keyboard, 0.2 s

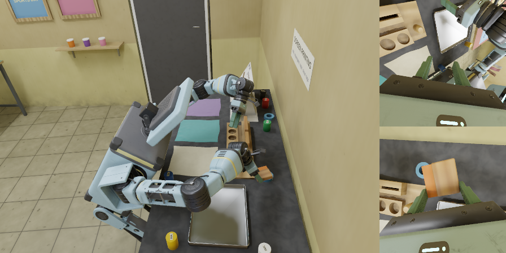R 240 977 943, 46 88 12, 22 2 -98, 75. L 153 819 1137, -33 79 -52, -42 -62 -66, 50. Base. Camera 1112, -5 58 81, 100 9 0

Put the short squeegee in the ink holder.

R> a4 r5 q8 x10
